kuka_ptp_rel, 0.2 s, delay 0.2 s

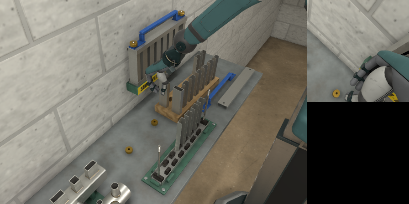R joints 81 37 104 10 6, 166 -564 216, 4 14 -99, 7 -99 -13, 12, tips 15 23 125, 21 50 122, 4 50 121. Torso joints 803. Base. Camera 786 -130 844, -60 -44 -67, -59 81 0

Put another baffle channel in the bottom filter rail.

PTP_REL {A1 0.35, A2 1.73, A3 -0.98, A4 -0.81, A5 -0.01}
GRIP(11.6)
